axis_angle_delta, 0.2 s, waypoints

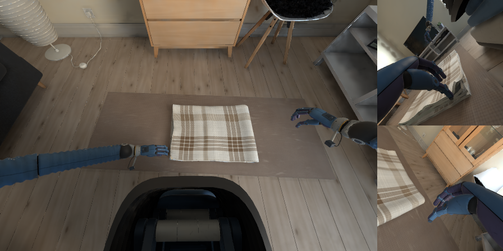R 578 -580 353, 24 11 -97, 88 41 26, 27, tips 15 21 144, 23 63 142, 6 63 142, -11 63 138. L 468 164 108, 6 -56 -83, -9 82 -56, 40, tips 15 -14 144, 23 -68 142, 6 -69 143, -11 -69 138. Camera 276 -2 981, 42 -1 -91, -1 -100 0

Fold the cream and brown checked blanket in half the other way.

right position: 0.0 0.0 0.0; gripper: 2.7; thumb: 0.0 0.0 0.0; index: 0.0 0.0 0.0; middle: 0.0 0.0 0.0
left position: -0.1 -2.1 -1.7; rotation: -0.97 -0.13 0.18 6.9; gripper: 4.0; thumb: 0.0 0.1 0.0; index: 0.0 0.0 0.0; middle: 0.0 0.0 0.0; ring: 0.0 0.0 0.0
